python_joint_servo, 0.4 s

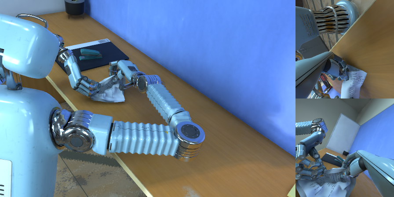R joints 17 86 9 122 98 -22 4, 595 -189 75, 20 43 -88, 80 45 40, 8, tips 16 77 126, 25 104 127, 6 101 127, -11 98 122, -28 100 106. L joints 84 38 -36 98 103 -81 -140, 551 -118 44, 50 -80 -33, 77 23 60, 0, tips 15 -79 126, 25 -90 128, 7 -91 128, -11 -90 122, -28 -93 106. Torso joints 125. Camera -467 -413 750, 81 5 -58, 13 -99 9
right.servo_j([0.293, 1.505, 0.162, 2.137, 1.712, -0.388, 0.075])
right.gripper.move(0.008)
right.move_thumb(0.016, 0.077, 0.126)
right.move_index(0.025, 0.104, 0.127)
right.move_middle(0.006, 0.101, 0.127)
right.move_ring(-0.011, 0.098, 0.122)
right.move_little(-0.028, 0.100, 0.106)
left.servo_j([1.471, 0.664, -0.629, 1.708, 1.795, -1.409, -2.442])
left.gripper.move(0.000)
left.move_thumb(0.015, -0.079, 0.126)
left.move_index(0.025, -0.090, 0.128)
left.move_middle(0.007, -0.091, 0.128)
left.move_ring(-0.011, -0.090, 0.122)
left.move_little(-0.028, -0.093, 0.106)
torso.move(0.125)

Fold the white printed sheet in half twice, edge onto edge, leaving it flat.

right.servo_j([0.288, 1.463, 0.219, 2.092, 1.793, -0.462, -0.022])
right.move_thumb(0.017, 0.078, 0.126)
left.servo_j([1.472, 0.665, -0.629, 1.708, 1.795, -1.410, -2.441])
left.move_thumb(0.017, -0.089, 0.123)
left.move_index(0.023, -0.083, 0.125)
left.move_middle(0.006, -0.086, 0.126)
left.move_little(-0.027, -0.092, 0.106)
